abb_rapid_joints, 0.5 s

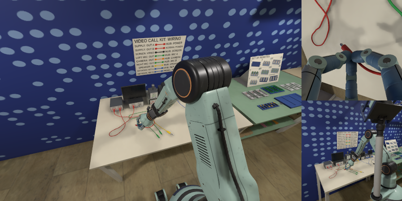R joints -6 30 118 -101 -27 -110, 467 173 86, 23 49 -84, -66 -55 -51, 1, tips 0 -9 146, 8 3 143, -7 3 143. Torso joints 277. Base. Head -14 44. Camera 52 190 731, 70 -17 -69, -24 -97 0
MoveAbsJ [-6.5,29.9,117.9,-101.0,-27.4,-110.5], vmax, fine, tool0;
g_MoveTo 0.7;
Set_thumb [0.0,-8.6,146.2];
Set_index [8.0,3.1,143.1];
Set_middle [-7.1,3.3,143.0];
Set_torso [276.7];
Set_base [0.0,0.0,0.0];
Set_head [-14.0,43.9];

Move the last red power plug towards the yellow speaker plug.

MoveAbsJ [-8.4,23.7,126.6,-95.9,-5.2,-82.0], vmax, fine, tool0;
g_MoveTo 0.4;
Set_thumb [0.0,-5.0,144.9];
Set_index [0.7,0.6,138.9];
Set_middle [-0.3,1.2,139.5];
Set_base [0.1,0.0,0.0];
